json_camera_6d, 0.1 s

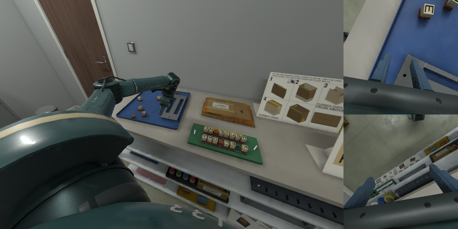R 429 246 44, 0 79 62, -72 -43 55, 110. L -64 -24 713, -33 72 61, 9 -62 78, 40. Base. Head 44 38. Camera 1370, 0 -79 -61
{"right": {"position": [0.429, 0.246, 0.044], "rotation": [-0.696, 0.441, -0.566, -0.718, -0.428, 0.549], "gripper": 0.110}, "left": {"position": [-0.064, -0.024, 0.713], "rotation": [-0.942, -0.306, -0.140, 0.085, -0.619, 0.781], "gripper": 0.040}, "base": [0.000, 0.000, 0.000], "head": [0.769, 0.662]}

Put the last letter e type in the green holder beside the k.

{"right": {"position": [0.429, 0.246, 0.044], "rotation": [-0.696, 0.441, -0.566, -0.718, -0.428, 0.549], "gripper": 0.110}, "left": {"position": [-0.121, -0.037, 0.732], "rotation": [-0.955, -0.246, -0.163, 0.024, -0.616, 0.787], "gripper": 0.040}, "base": [0.000, 0.000, 0.000], "head": [0.766, 0.662]}
